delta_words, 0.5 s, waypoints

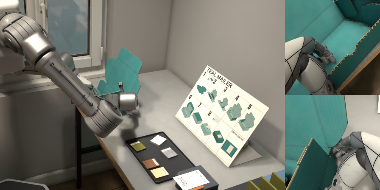R -35 973 1568, -59 62 52, 78 28 55, 90, tips 10 -4 134, 25 103 135, 6 101 135, -12 102 132. L -223 1014 1667, -6 99 -11, -97 -8 -21, 76, tips 10 2 134, 25 -87 135, 7 -94 133, -11 -90 131. Base. Camera 1775, 4 50 87, 100 -8 0

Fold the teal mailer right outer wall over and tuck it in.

R left 10 up 5 near 5 tipnear 3 cw 2 tipleft 12 close 51t502536500i499479500m500489499r500494500 L left 6 down 15 near 2 tipnear 1 tipleft 3 close 47t503461497i499520497m499512501r500504500 B500500500
